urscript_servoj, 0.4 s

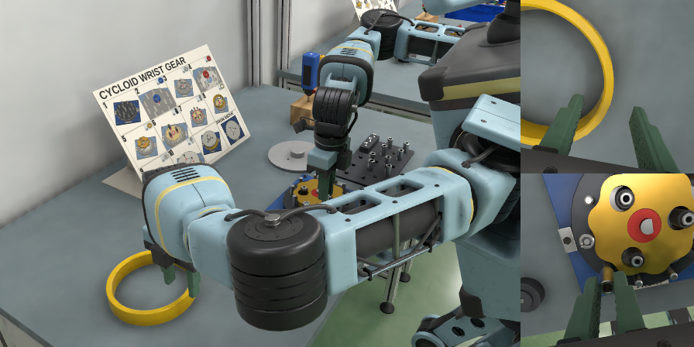R joints 115 1 -101 103 -88 79 -79, 351 72 95, 0 0 -100, 0 -100 0, 15. L joints 120 70 -113 101 -90 75 -60, 459 431 67, 0 0 -100, -100 0 0, 47. Torso joints 454. Base. Camera 12 855 688, 46 -70 -54, -84 -54 0
servoj([2.0129, 0.0192, -1.7572, 1.7991, -1.5353, 1.3743, -1.3718]) # right
rq_move(220) # right
servoj([2.0943, 1.2262, -1.9709, 1.7697, -1.5676, 1.3127, -1.0398]) # left
rq_move(146) # left
set_torso([0.454])
set_base([0.000, 0.000, 0.0000])

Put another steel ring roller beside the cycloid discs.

servoj([2.0055, 0.0155, -1.7638, 1.7956, -1.5434, 1.3694, -1.3704]) # right
rq_move(255) # right
set_base([0.000, 0.000, 0.0002])
